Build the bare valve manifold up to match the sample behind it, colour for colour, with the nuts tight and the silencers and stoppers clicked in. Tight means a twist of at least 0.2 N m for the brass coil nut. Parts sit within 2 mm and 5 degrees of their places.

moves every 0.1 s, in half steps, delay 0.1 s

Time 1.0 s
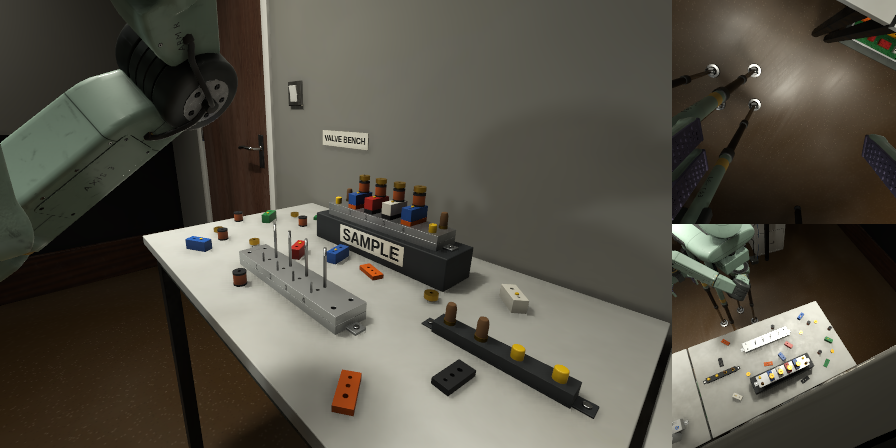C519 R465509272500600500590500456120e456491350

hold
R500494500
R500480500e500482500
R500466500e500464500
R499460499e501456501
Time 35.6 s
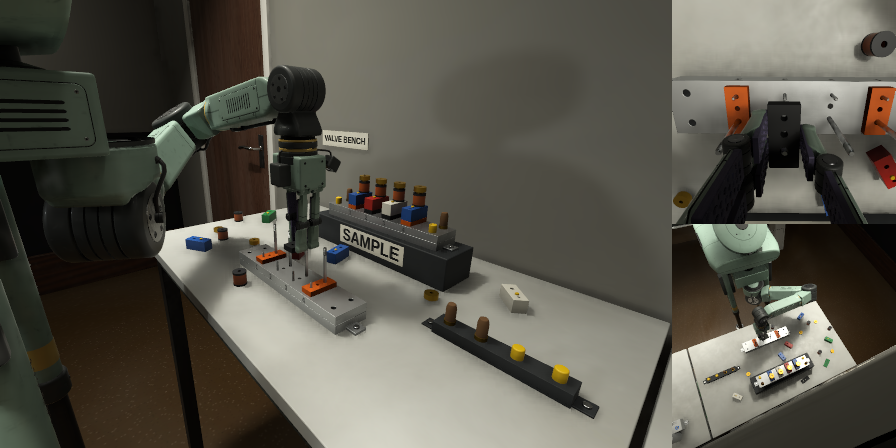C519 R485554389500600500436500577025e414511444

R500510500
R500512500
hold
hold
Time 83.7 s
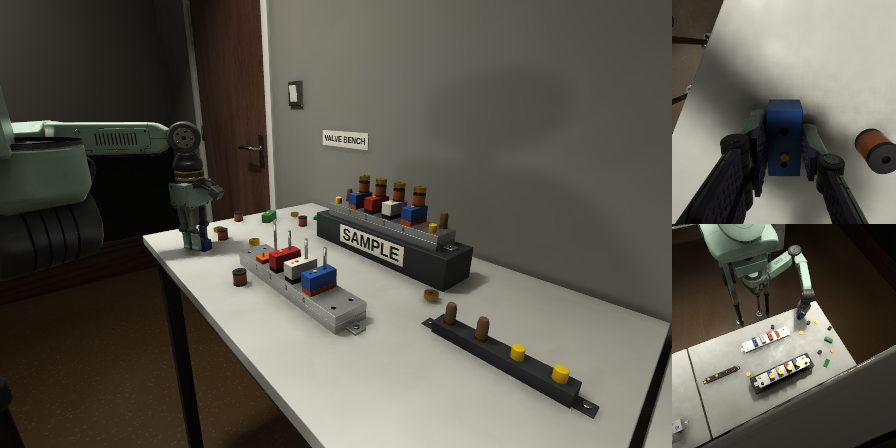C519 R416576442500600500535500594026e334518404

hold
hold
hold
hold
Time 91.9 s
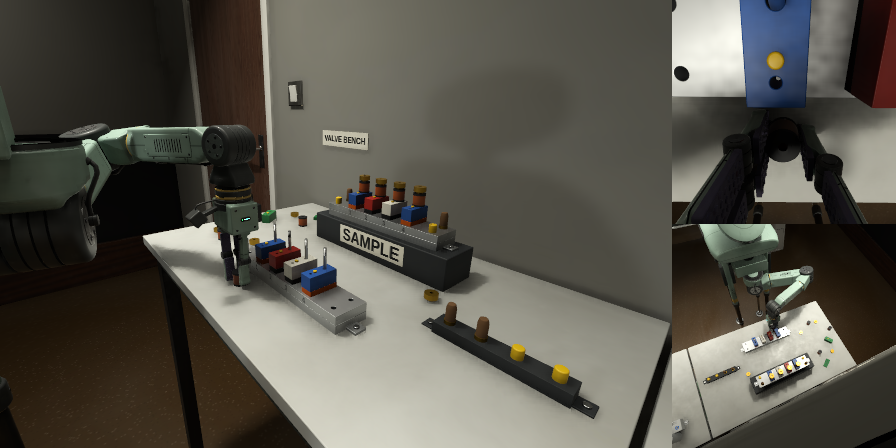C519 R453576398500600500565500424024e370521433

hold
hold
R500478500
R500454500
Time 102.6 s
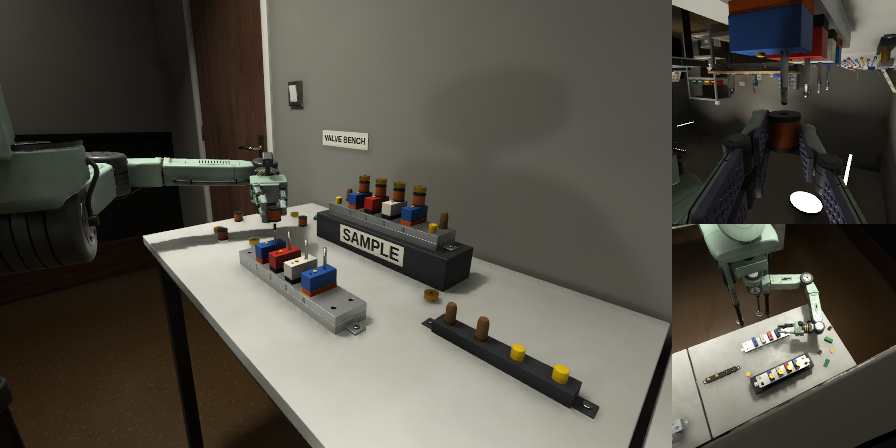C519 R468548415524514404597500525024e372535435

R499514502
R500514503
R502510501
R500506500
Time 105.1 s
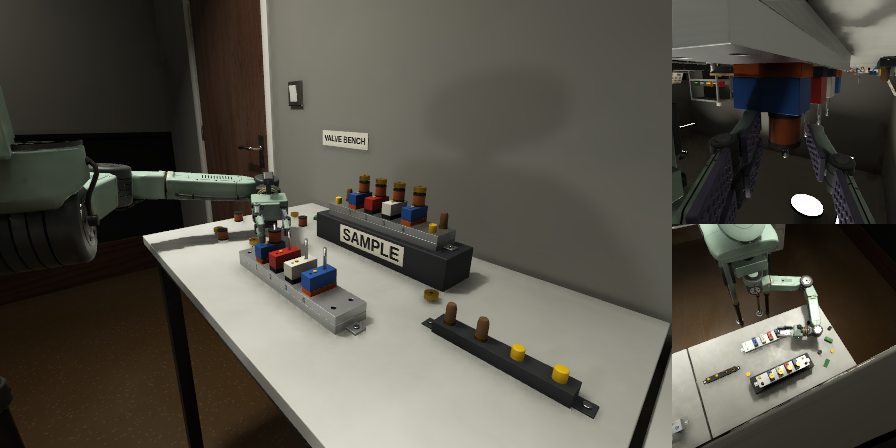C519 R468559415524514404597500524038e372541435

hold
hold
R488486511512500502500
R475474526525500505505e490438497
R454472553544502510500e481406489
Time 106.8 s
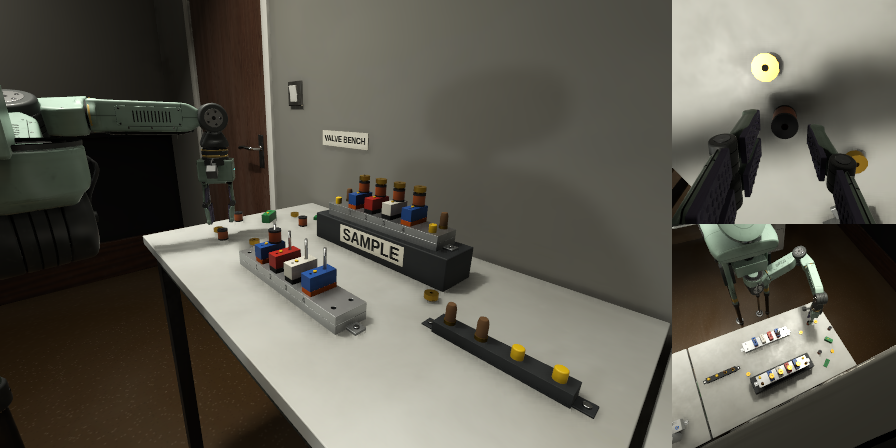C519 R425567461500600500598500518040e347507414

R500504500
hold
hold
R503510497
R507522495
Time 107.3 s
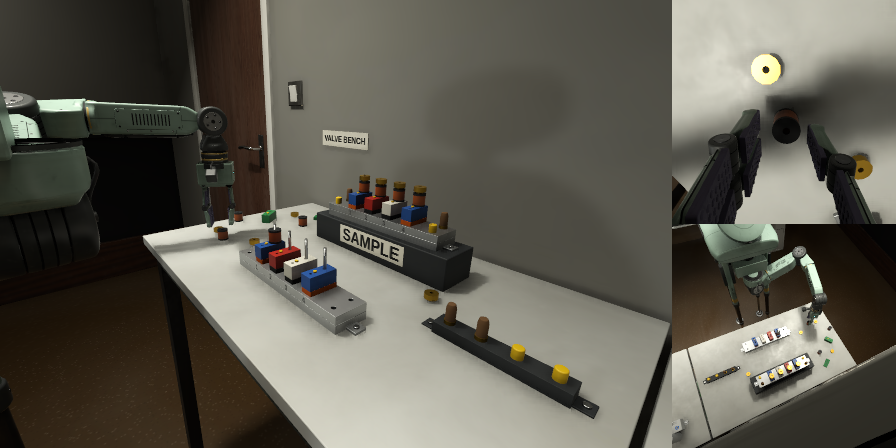C519 R425568460500600500598500518040e347507414

R505530497
R503534497
R500526500
R500518500
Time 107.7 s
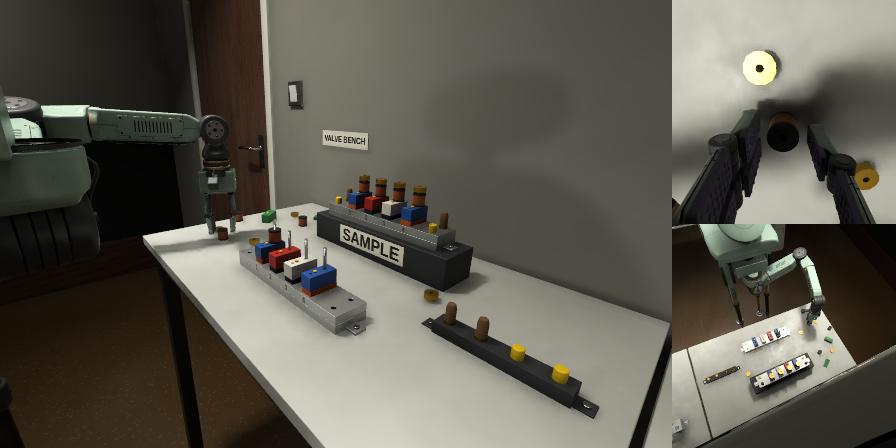C519 R426575460500600500598500518040e347510415

hold
hold
hold
R500500500500500500473
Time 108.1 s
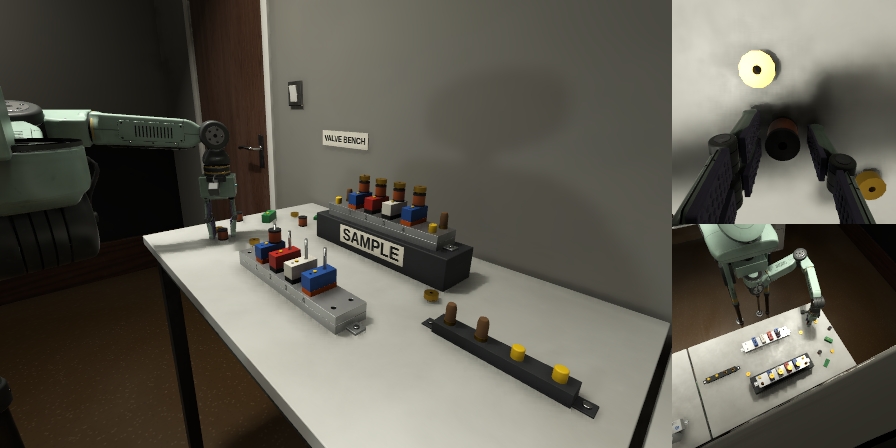C519 R426576460500600500598500518040e347511415

hold
hold
hold
hold
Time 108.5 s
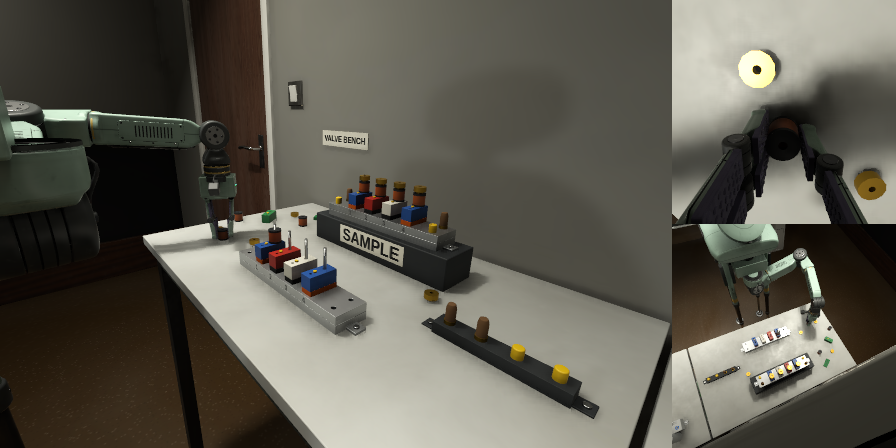C519 R426576460500600500598500518025e347511415

hold
hold
hold
hold
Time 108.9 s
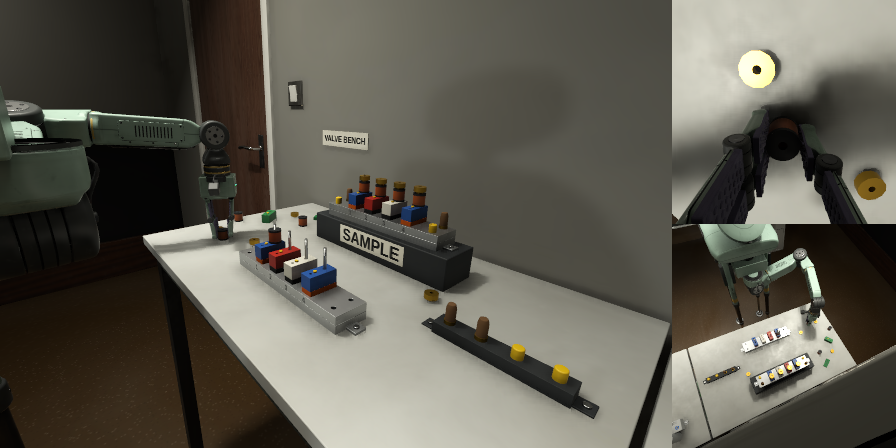C519 R426576460500600500598500518024e347511415

hold
R506480492500502500500
R514458483500508500500
R533440463500520500500
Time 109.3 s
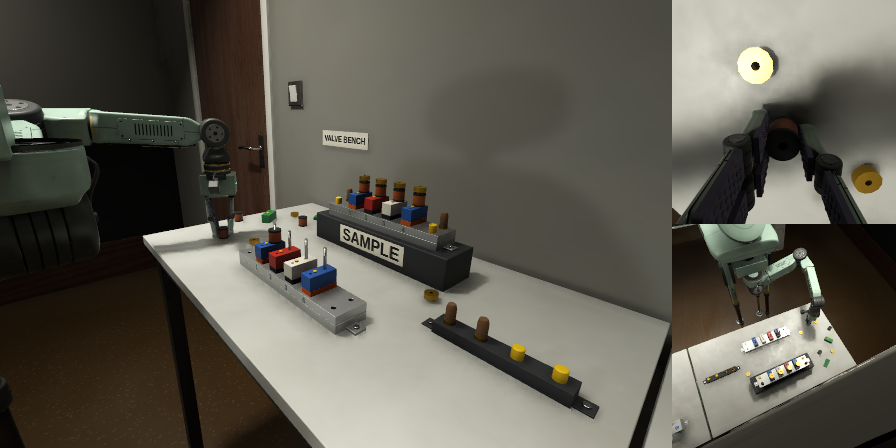C519 R427572458500600500599500515024e348509415

R556436442500530500500
R572432419500540500500
R581434406500546500500e544494531
R586436397500550500500e556504542
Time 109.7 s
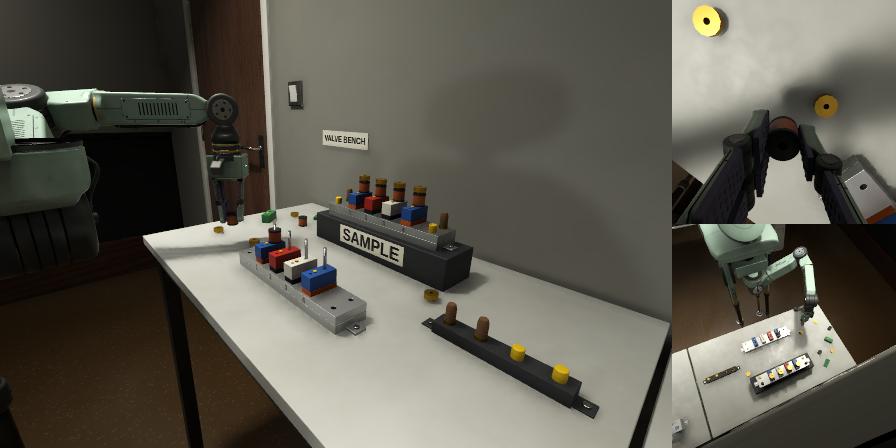C519 R441558443500600501599500488024e354504418

R587444398497552500500e572488539
R587448398497552500500e583472532
R590448395497554500500e592468530
R591456396498554499500e602472527
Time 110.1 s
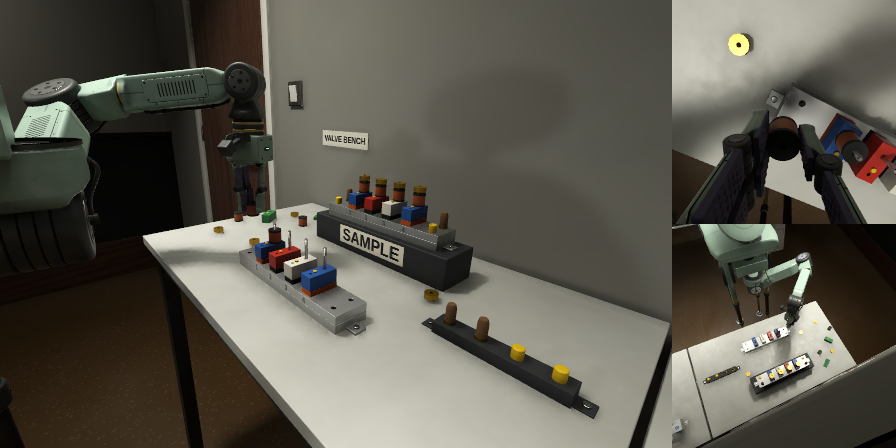C519 R459546422500600501588501452024e371499426

R591466396498554499500e610476524
R578484412498546499500e603494523
R559502435498534499500e588524529
R535520464498520499500e555536525
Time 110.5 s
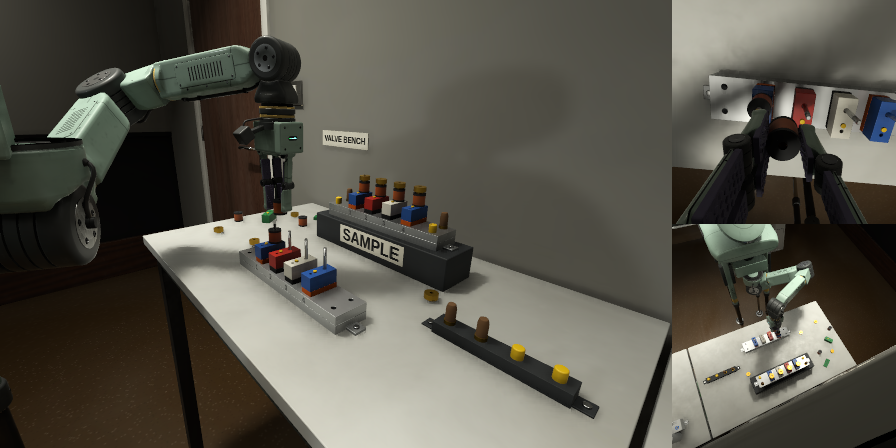C519 R476542404500600501567501426024e392498431

R517528486
R503524497
R500514500
R499508502
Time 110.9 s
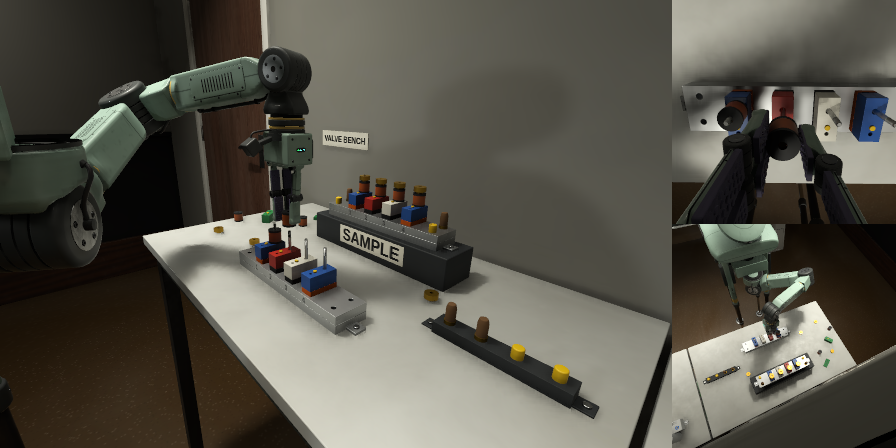C519 R478547402500600500565500424024e395502433

hold
hold
hold
R500512500
R500524500
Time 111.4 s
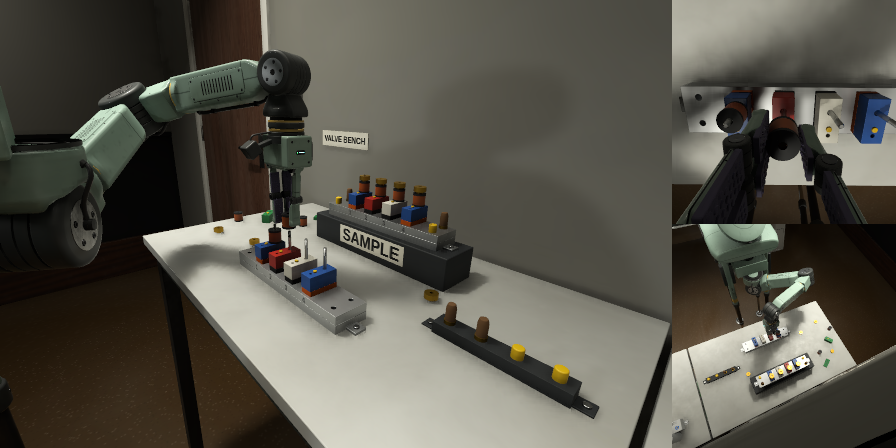C519 R478547402500600500565500424024e395502433

R500520500
hold
hold
hold
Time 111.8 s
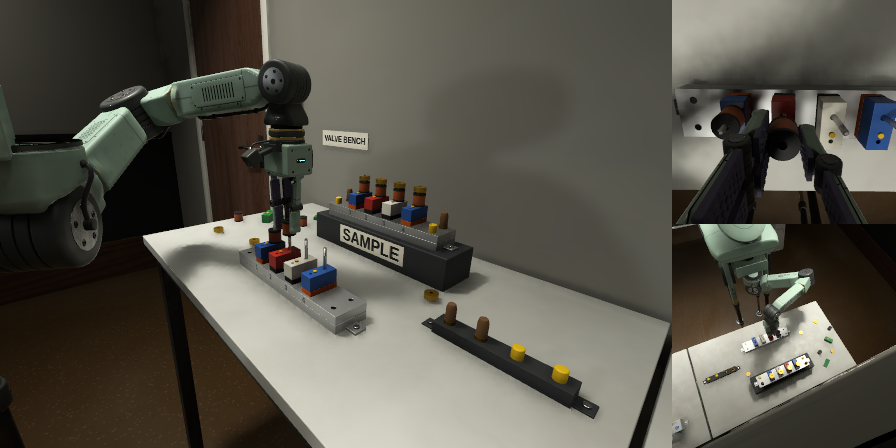C519 R478551402500600500565500424024e395503434

R501514498
R500526497
R498520499
R500506500
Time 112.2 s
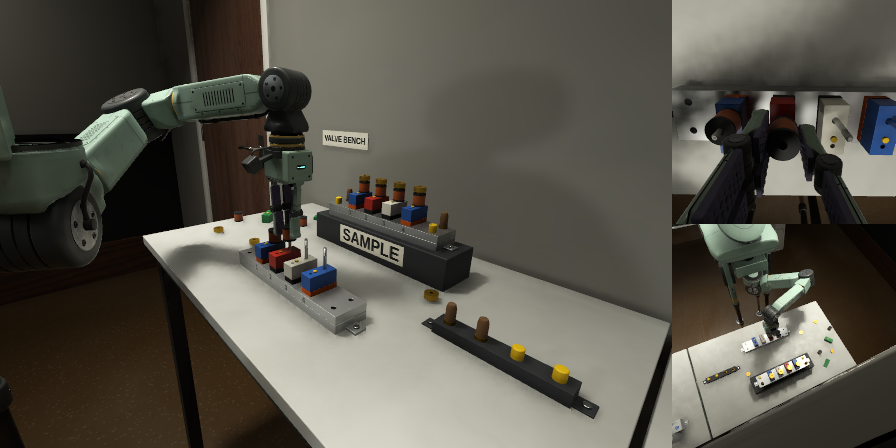C519 R478554402500600500565500424024e395505434

hold
hold
R500512500
R500524500
R500526500
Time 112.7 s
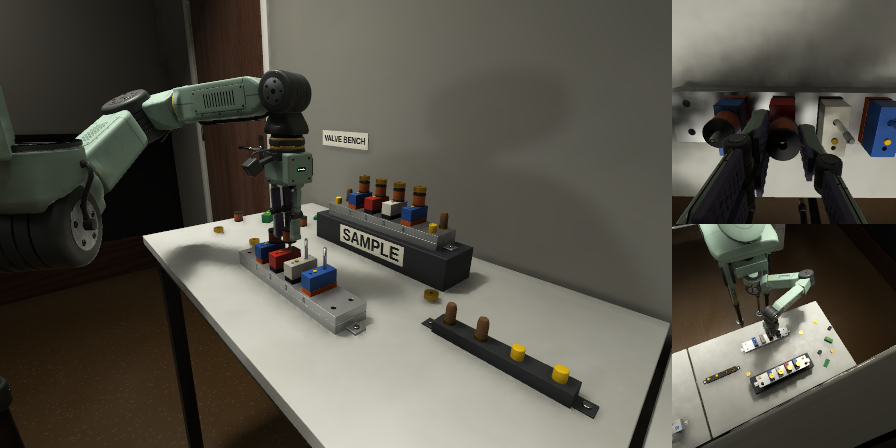C519 R478556402500600500565500424024e395506435

R500518500500500500516
R500508500
hold
hold
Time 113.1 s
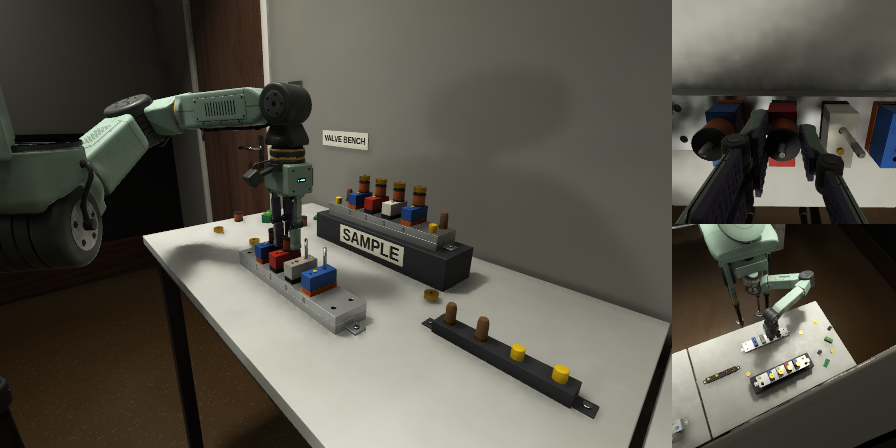C519 R478559402500600500565500424032e395507435

hold
hold
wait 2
R502478501
R502456504
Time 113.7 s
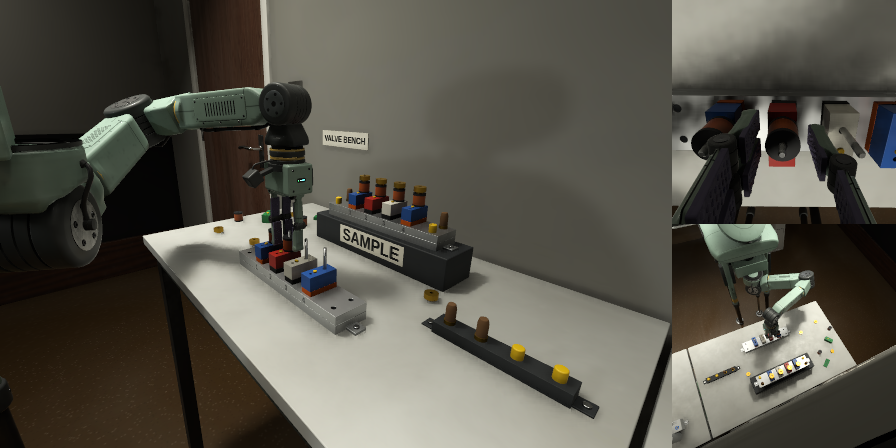C519 R478559402500600500565500424040e395506435

R501434524500498500500
R500428550500496500500
R500440588500494500500e481484492
R500462619500490500500
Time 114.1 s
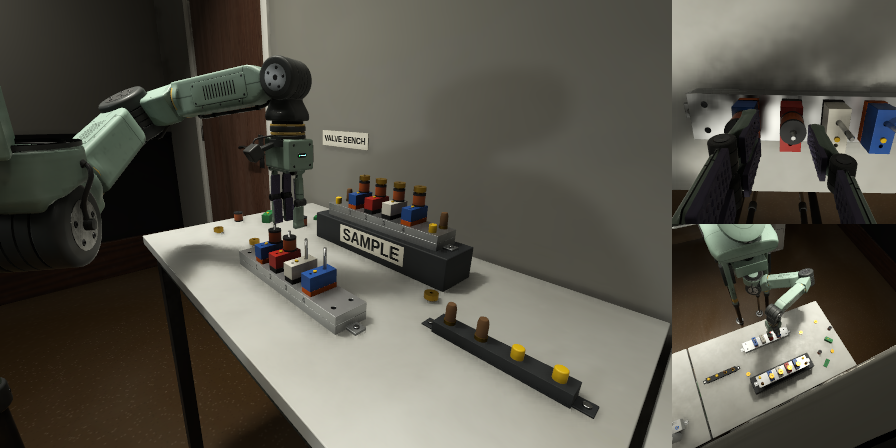C519 R478545409501600500566500425040e393503433

R500488635500488500500
R500506638500488500500
R499520636502488501500
R500530638502488501500
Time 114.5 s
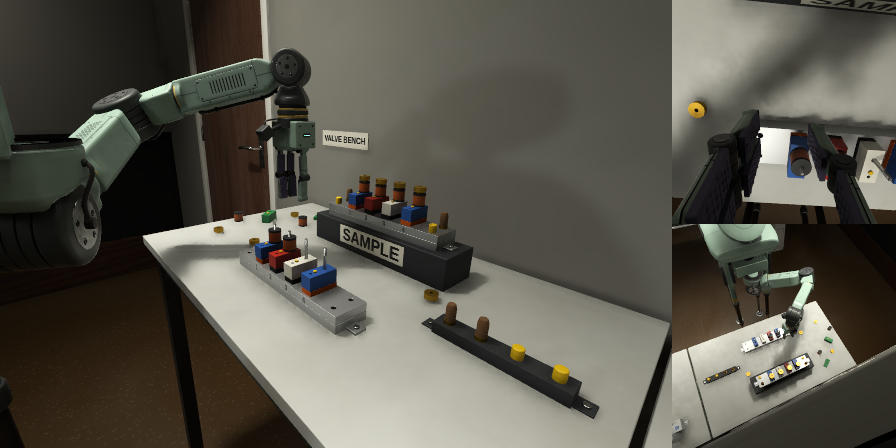C519 R478543437500600499572499431040e391506435

R501538636503488500500
R501544636503488500500
R500550632503488500500
R497554625503490500500
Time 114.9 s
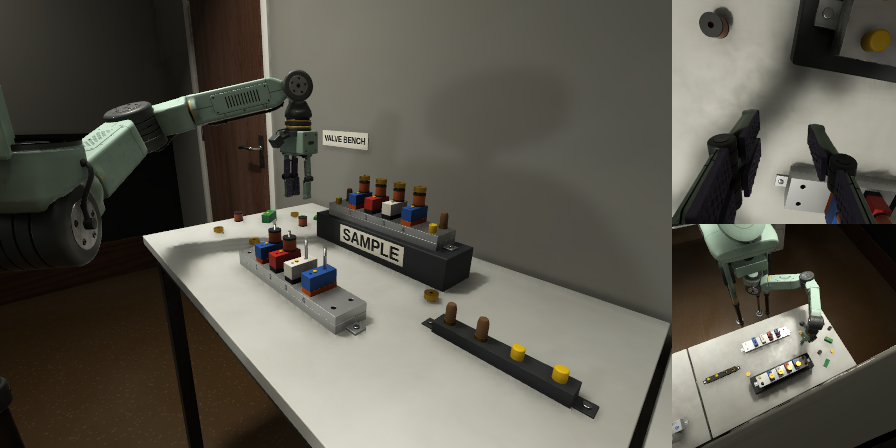C519 R477551465500600499578499437040e396512437

R498556612503492500500
R500558597504492501500
R499556570504494501500
R500546541503496500500
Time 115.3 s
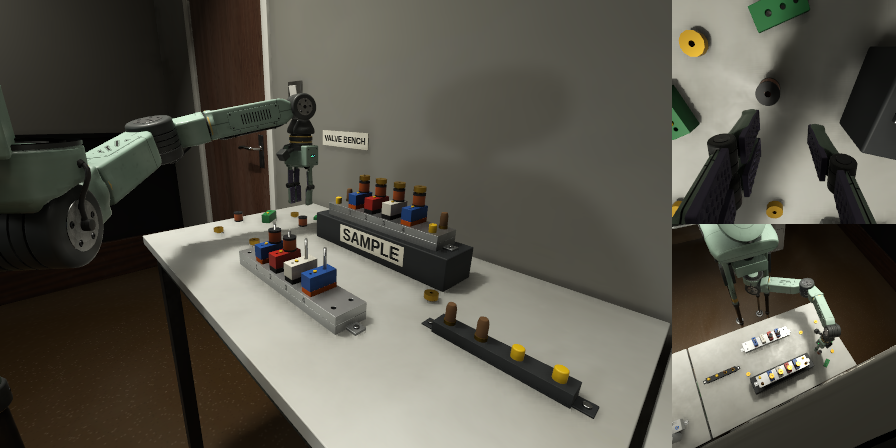C519 R477562487500600499582500442040e403518439

R499532520
R501520508
R500510503503500500500
hold
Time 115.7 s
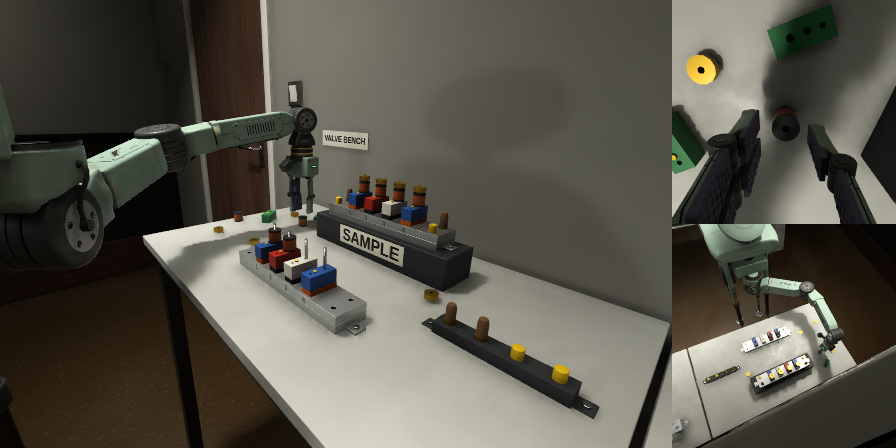C519 R477568491500600500582500443040e404521439

hold
hold
R499510494
R499520492
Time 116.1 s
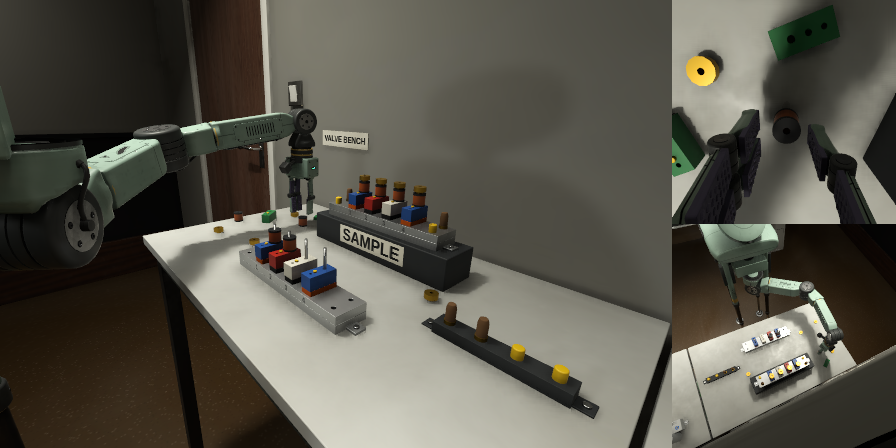C519 R476569490500600500582500443040e403521440

R499530494
R500534497
R500530500
R500520500
